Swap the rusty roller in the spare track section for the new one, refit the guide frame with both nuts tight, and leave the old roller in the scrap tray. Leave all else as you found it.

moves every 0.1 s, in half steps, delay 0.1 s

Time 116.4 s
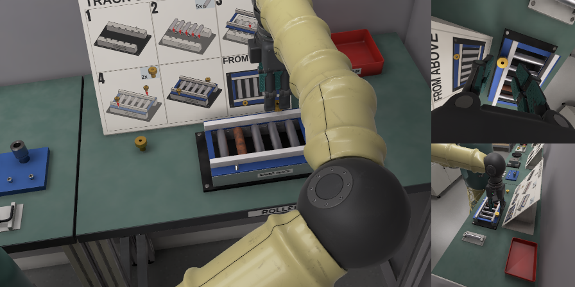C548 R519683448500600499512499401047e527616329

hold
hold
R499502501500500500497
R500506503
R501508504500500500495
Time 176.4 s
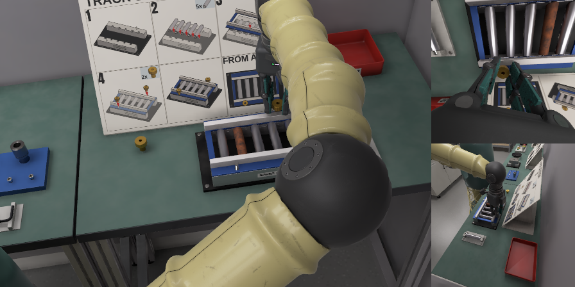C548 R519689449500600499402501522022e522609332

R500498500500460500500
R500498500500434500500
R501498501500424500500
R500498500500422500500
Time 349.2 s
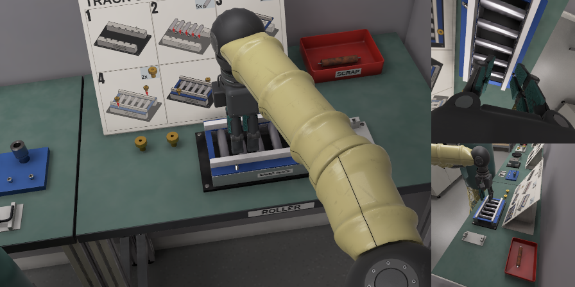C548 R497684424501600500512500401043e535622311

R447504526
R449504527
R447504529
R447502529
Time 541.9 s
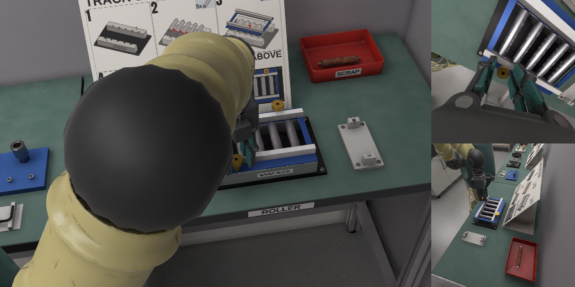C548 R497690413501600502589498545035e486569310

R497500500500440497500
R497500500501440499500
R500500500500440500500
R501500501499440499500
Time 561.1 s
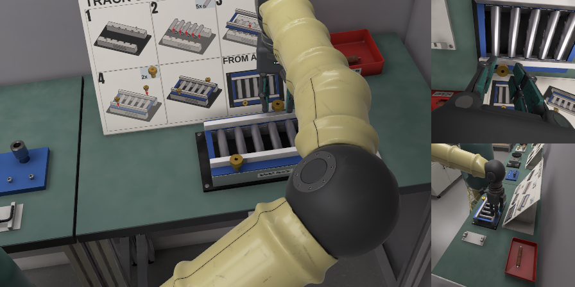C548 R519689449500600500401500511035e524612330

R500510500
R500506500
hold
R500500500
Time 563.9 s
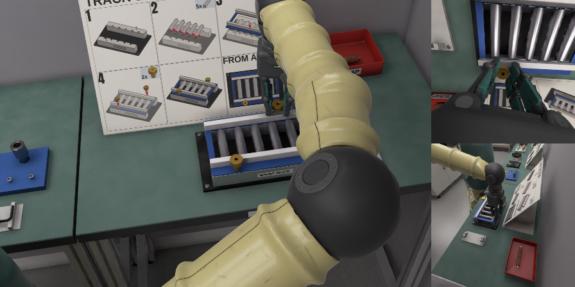C548 R519691449500600500401500513023e524613330

R499500499500528500500
R499500501500532500500
R500500500500532500500
R500500500500534500500
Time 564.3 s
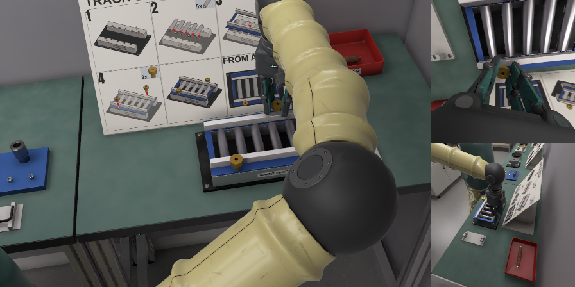C548 R519691449500600500406500533022e523611331

R500500500500528500500
R499500501500520500500
R499500501500514500500
R500500500500512500500
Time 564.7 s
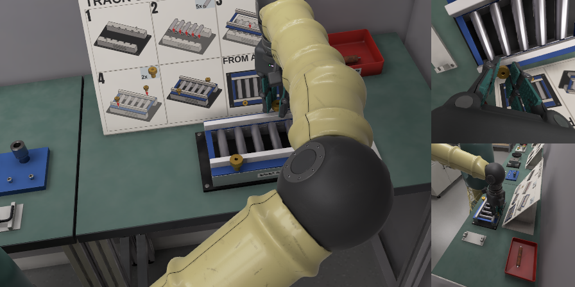C548 R519691449500600500412500547022e522609331

R500500500500512500500
R500500500500514500500
R500500500500514500500
R500500500500512500500
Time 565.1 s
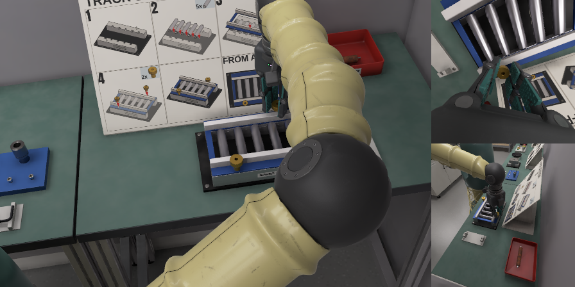C548 R519691449500600500416500554022e521608331

R500500500500512500500
R500500500500512500500
R500500500500512500500
R500500500500514500500
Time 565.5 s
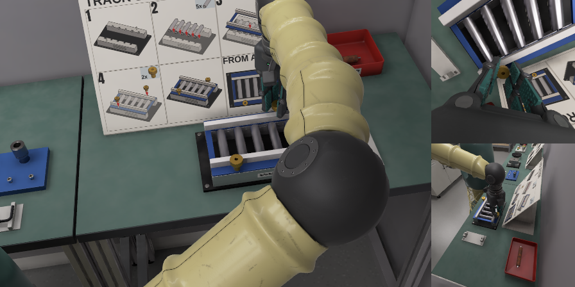C548 R519691449500600500420500560022e521608331

R500500500500514500500
R500500500500512500500
R500500500500512500500
R500500500500514500500
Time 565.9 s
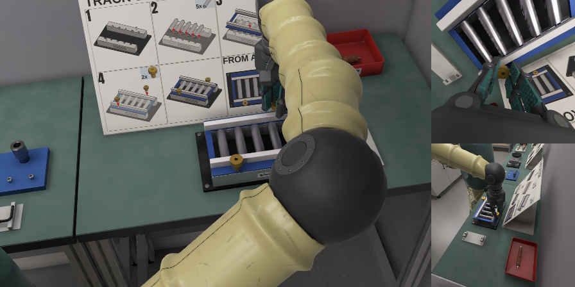C548 R519691449500600500425500566022e520607332

R500500500500514500500
R500500500500512500500
R500500500500512500500
R499500501500514500500
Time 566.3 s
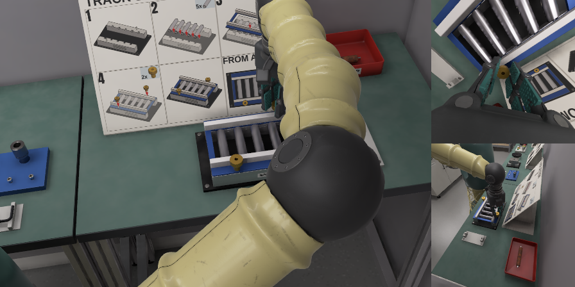C548 R519691449500600500430500572022e519606332

R499500501500512500500
R499500501500512500500
R499500501500514500500
R500500500500514500500
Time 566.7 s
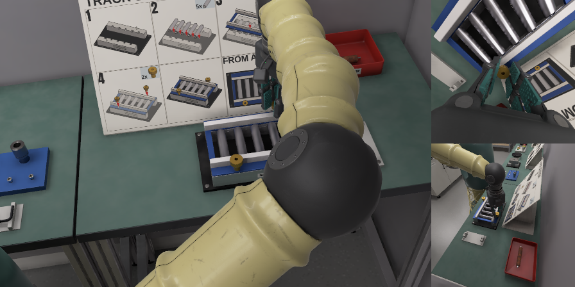C548 R519691449500600500436500577022e518605332

R500500500500512500500
R500500500500512500500
R500500500500514500500
R500500500500496500500
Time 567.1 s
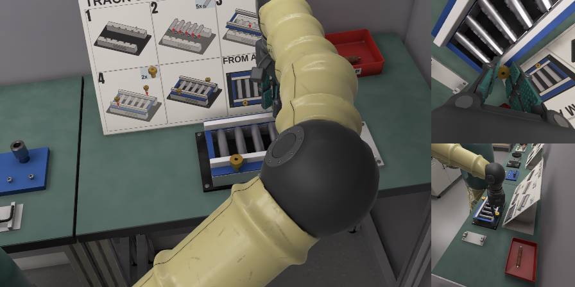C548 R519691449500600500442500582022e518604332

hold
hold
hold
hold
R500500500500500500515
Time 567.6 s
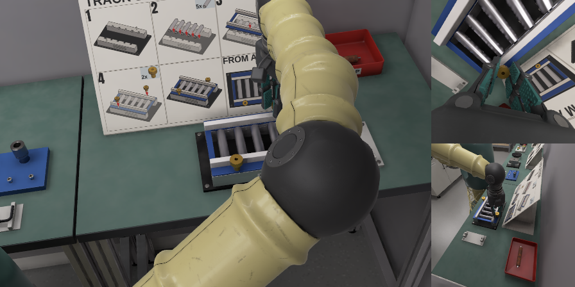C548 R519691449500600500439500580022e518605332

R500500500500500500514
hold
hold
hold
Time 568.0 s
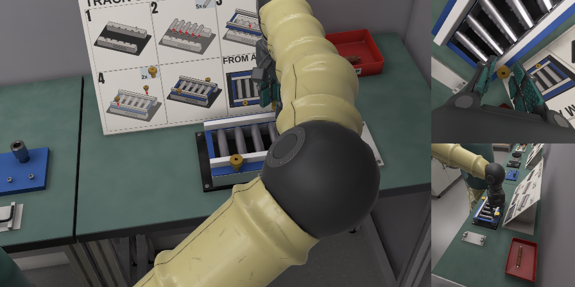C548 R519691449500600500439500580036e518605332

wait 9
R500500500500490500500
R500500500500470500500
R500500500500458500500
R500498500500454500500
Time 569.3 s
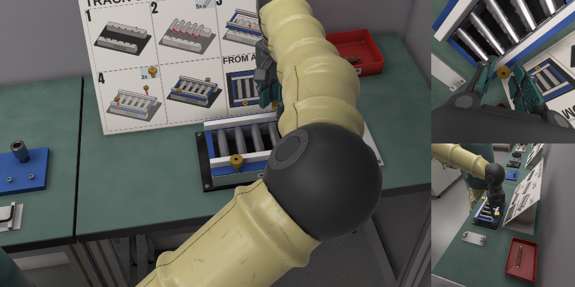C548 R520691449500600500428500570036e520607332

R500498500500454500500
R500500500500454500500
R500500500500454500500
R500500500500454500500
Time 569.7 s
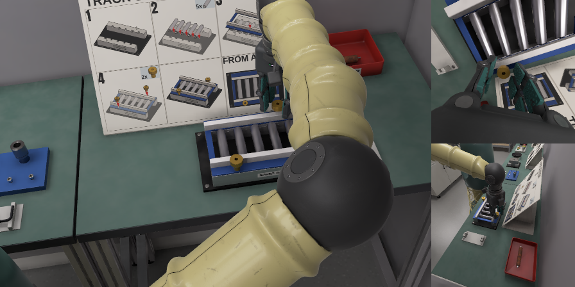C548 R520691449500600500408500540036e523611331

R499500499500456500500
R500500500500466500500
R499498501500484500500
R499500501
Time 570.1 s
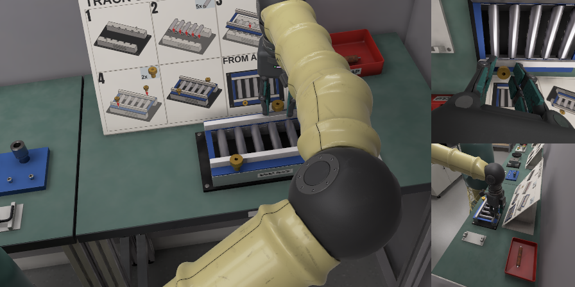C548 R520690449500600500401500512036e525614330

hold
hold
hold
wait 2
R500500500500500500464
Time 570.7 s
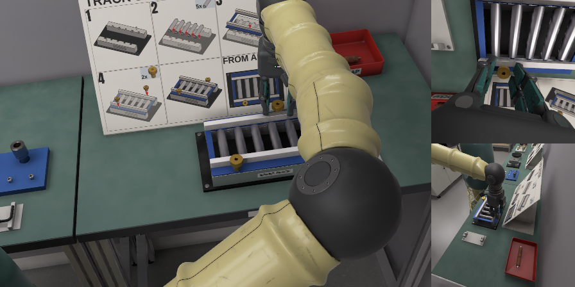C548 R520691449500600500401500512036e525614331

hold
hold
hold
hold
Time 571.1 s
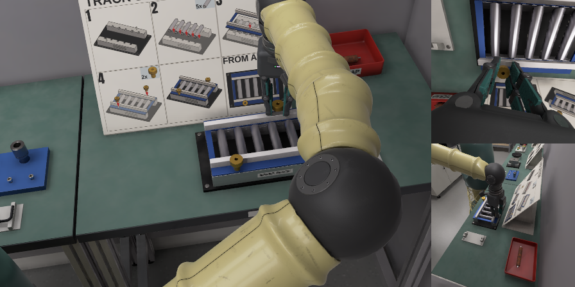C548 R519691449500600500401500512022e525614331

R500500500
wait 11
R499498499
hold
hold
R500498500
hold
hold
hold
hold
hold
R500498500500504500500
R500498500500512500500
R500498500500520500500
R500498500500518500500
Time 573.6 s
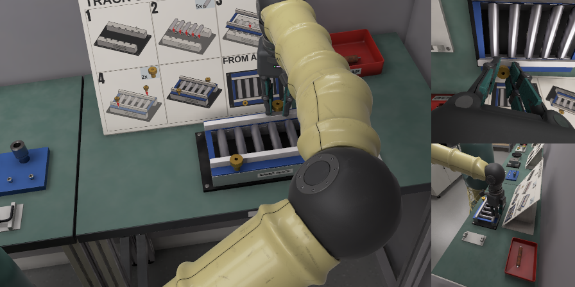C548 R519691449500600500402499519022e525613331

R500498500500514500500
R499498501500510500500
R499498501499510499500
R500498500500510500500
